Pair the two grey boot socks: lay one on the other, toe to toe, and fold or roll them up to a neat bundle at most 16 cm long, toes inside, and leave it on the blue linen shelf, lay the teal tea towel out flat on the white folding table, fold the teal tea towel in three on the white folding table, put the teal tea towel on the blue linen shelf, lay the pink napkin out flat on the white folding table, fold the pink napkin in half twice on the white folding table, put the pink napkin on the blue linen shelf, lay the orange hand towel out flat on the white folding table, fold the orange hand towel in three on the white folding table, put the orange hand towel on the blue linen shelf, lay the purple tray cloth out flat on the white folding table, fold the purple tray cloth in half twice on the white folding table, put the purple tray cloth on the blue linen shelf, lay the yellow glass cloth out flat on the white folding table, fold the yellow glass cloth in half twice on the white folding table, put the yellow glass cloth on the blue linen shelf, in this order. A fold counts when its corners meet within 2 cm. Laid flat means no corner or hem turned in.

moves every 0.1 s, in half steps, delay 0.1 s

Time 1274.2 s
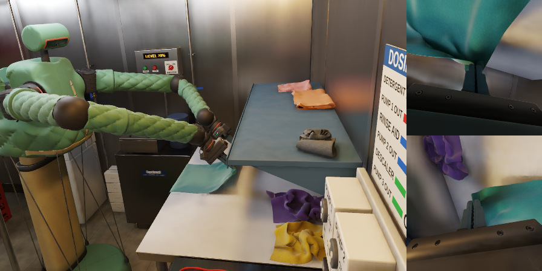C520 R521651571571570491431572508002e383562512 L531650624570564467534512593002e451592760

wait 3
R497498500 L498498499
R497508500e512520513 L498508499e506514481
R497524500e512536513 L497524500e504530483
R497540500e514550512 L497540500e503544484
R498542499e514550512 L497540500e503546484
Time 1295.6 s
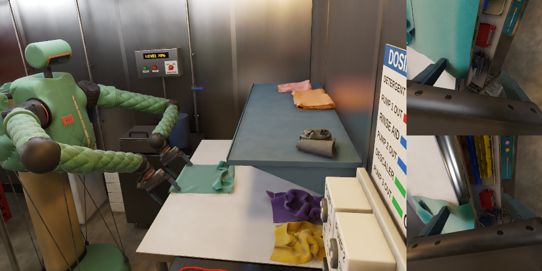C520 R447690585561578489423562514109e360589493 L459690650560578484424562520110e434636783

R494502500
hold
hold
hold
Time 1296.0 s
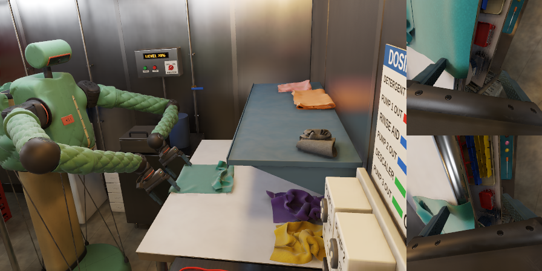C520 R447690585561578489423562514109e360589493 L458690650560578484424562520110e434636783

R497498500 L496496499
R496494502 L496492499
R496488502500498503500 L497488500
R497484500500496500500 L497484500500500500497
R500484500498496496500 L500482500500500497500
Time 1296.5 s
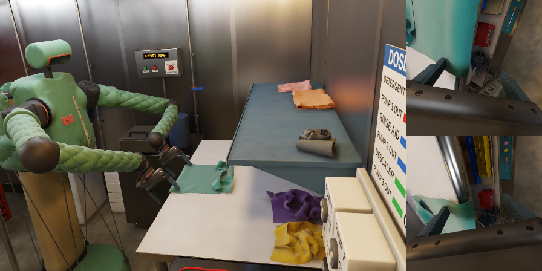C520 R447689585561579490422561514109e360589492 L458689650560579484424562520110e434636783

R503486500498496493490 L507484498498500493489
R508488499499496489500 L514488496496500489500
R513490500499494483480 L517492496496502486490
R514490502497494482500e503516500 L521490494496502483500
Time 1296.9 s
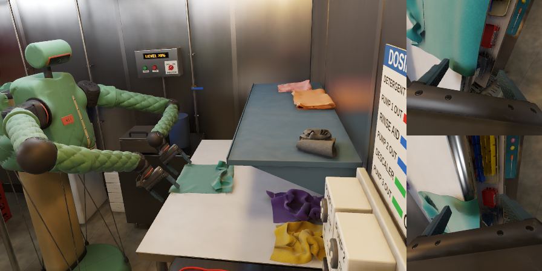C520 R448687585566574491426567511090e358589491 L460686649564575483428566519090e434636784

R513488503497494482491 L521488494496500483491
R512486502497496485500 L517486496495500485500
R507484501498498490492 L511484496496500486492
R503480500500498494500 L503480500498500490500
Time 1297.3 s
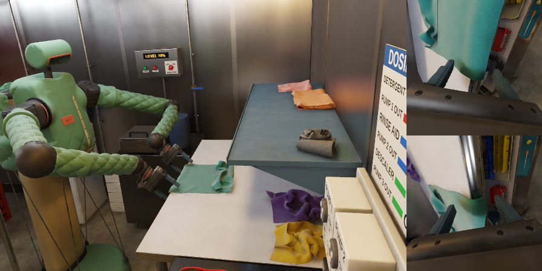C520 R451685585575566492434575507072e357592491 L465684648572566480436575517072e434636784

R497478500500500497492 L497478503498500493492
R494476500 L495474503498500493500
R493474502500500500491 L496472502498500496491e505488497
R493478499 L494476500500500497500
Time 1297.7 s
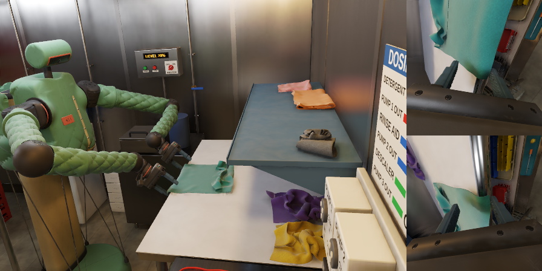C520 R451680585576565492435576506055e356590490 L464680648576562479440578516055e434636784

R494484498500500500488 L492482501500500497488
R493494499 L489492501500500497500
R492500501500500500485 L490498502500500497485
R489504501500500497500e504504501 L490504502500500497500
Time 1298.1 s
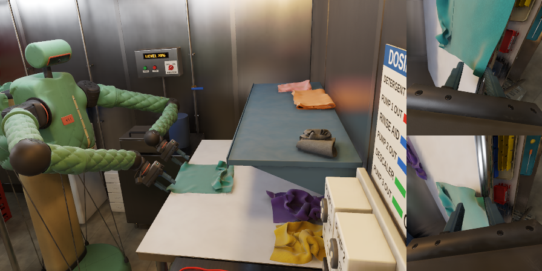C520 R450678585576565492435576506032e354589489 L463677648577561479441579516032e434634784

R487504502500500497488 L490506502500500497488
R489504504e500520500 L490504502
R492506503500500500492e490540494 L490506502498500499492
R493504505e474576488 L492504503
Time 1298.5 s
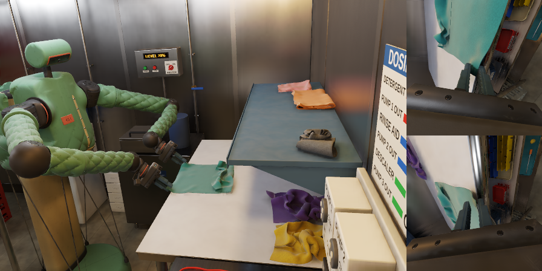C520 R448680585576564492436577506007e353590489 L461679649578560479443580516007e433636785

R493500502501500498495e456602484 L492502503500500500495
R490506499e448618487 L490504502
R491500498e450610494 L492500501
R494500498498500499500e466580500
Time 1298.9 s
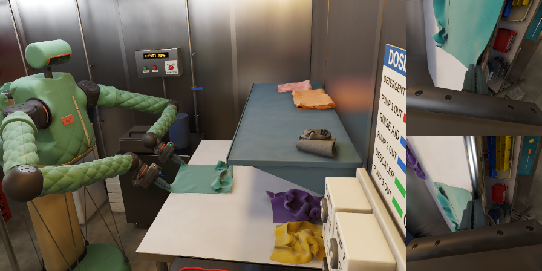C520 R447680586576564493436577507002e345609485 L460680649578559479443580515002e433637785

R497500500
R499498502
hold
hold
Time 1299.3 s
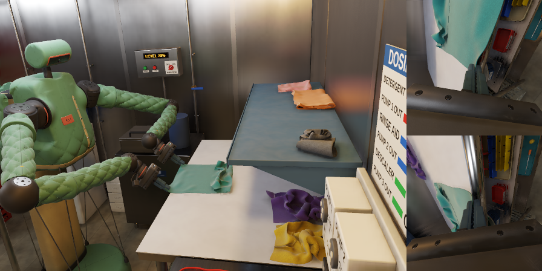C520 R446680585577564492437577506002e340619485 L460680649578559479443580515002e433637785

hold
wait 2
R499498502e502510504
hold
hold
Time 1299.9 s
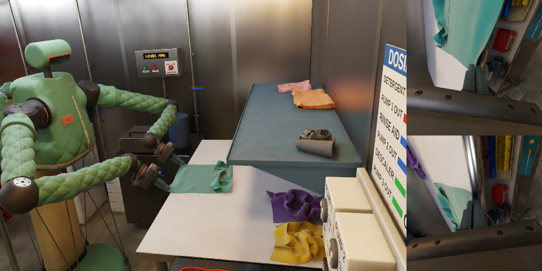C520 R446680585577564492436577506002e339620485 L460680649578559479443580515002e433637785

L499498502
hold
R499496502 L499494502
R499484502502502501500 L500484503500500503500
R499470502500506503500 L500470503502500507500
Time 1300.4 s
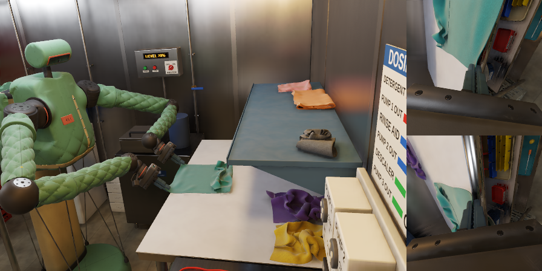C520 R446680585577564492436577506002e339620485 L460680649577560479442580515002e433636785

R500454503500506506500 L502456504504502511500
R500444506500506506500 L503446503504502514500
R498438506500504506500 L503440503502502513500
R497442503501502508500e518462500 L499442502502500513500e517462496
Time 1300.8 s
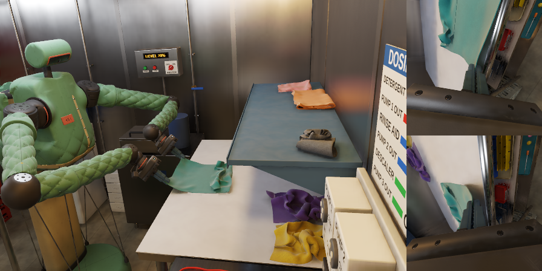C520 R447670586574567489434575510002e342616485 L461670650572566479436575518002e434631786

R500438500502500510500 L494438500504500511500
R500436500501500511500 L492436501504500511500
R496432499502500513500 L492432501504500511500
R493432499502500513500 L492434503505500512500
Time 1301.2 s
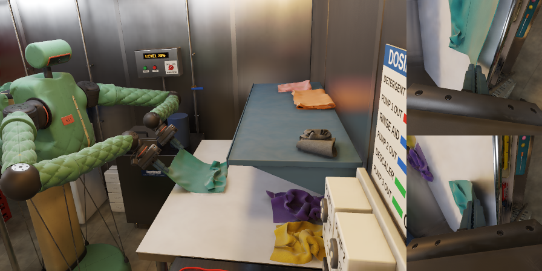C520 R447657586569572490429569510002e344608485 L460657650566573481430569519002e437623786

R493432499502500513500e510454501 L490432505504500514500
R493432502501500514500 L490430505502500513500
R492430503501500514500 L492430503504500511500
R490430505502500513500 L495432503504500511500e513462488
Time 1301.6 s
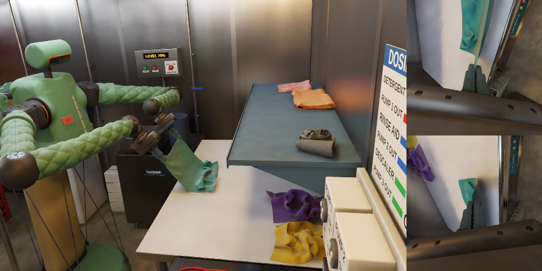C520 R446643586561579491422562511002e345598484 L458643651559579483424562521002e440616785

R489432504501500511500 L493434502504500511500
R487430502501500511500 L490434499504500511500
R486432501501500511500 L490434499504500511500
R486432501502500513500 L492432503504500511500
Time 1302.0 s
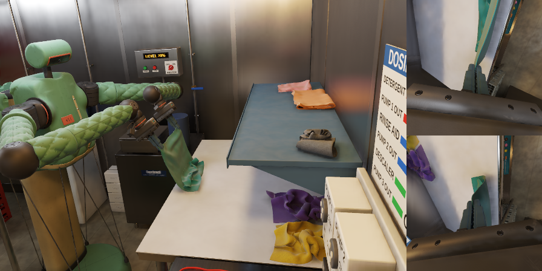C520 R443629586554584492417555512002e346589485 L457629651552584485419555523002e442607782

R487432502502502513500e510464506 L490432505502500510500
R486432504501500511500 L489432504502500510500
R485434505502500510500 L487436502504500511500e511466481
R485440505502500510500 L489438501502500510500
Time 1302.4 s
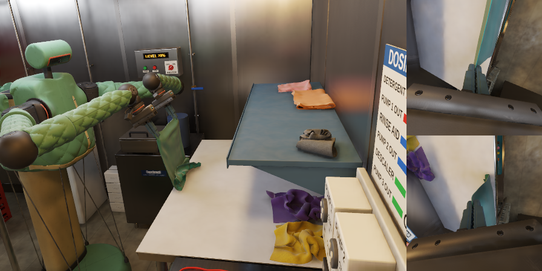C520 R441615587547588493413548513002e347581486 L455615652546588486416548524002e444600780

R488442505501500508500 L486440501502500510500e506446492
R488442505501500508500e513488506 L483442501502500510500e504436493
R486442507502500510500e514470512 L482440503503500508500e502434494
R485448508501500508500 L482444503503500508500e498436496
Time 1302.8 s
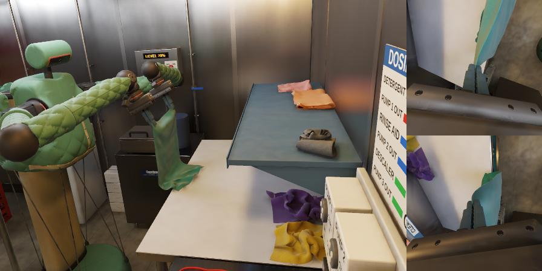C520 R438602588541591494410542513002e348575487 L452602652540591488412541525002e446588778

R485456505499500507500 L485454503502498507500
R487472502500500506500 L489470504
R496484502 L496484502500500503500
hold
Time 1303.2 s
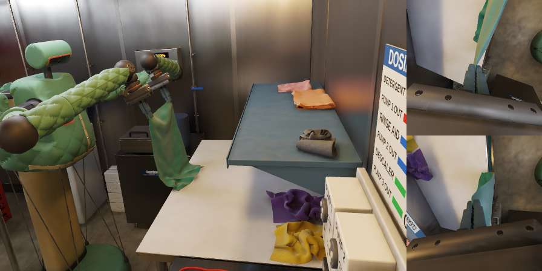C520 R436595588537593495408537514002e349569488 L450594652536593490411538525002e445578777

L497498500
hold
hold
R496496502
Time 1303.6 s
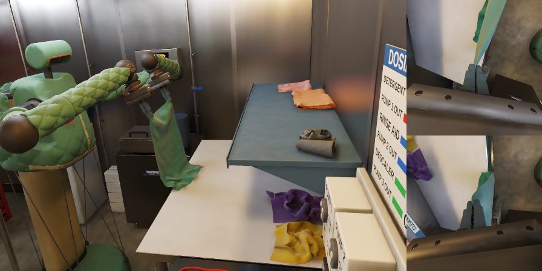C520 R436595589537593495408537514002e349569488 L450594652536593490411537525002e445578777

R496496502
R496496502 L496498502
hold
hold
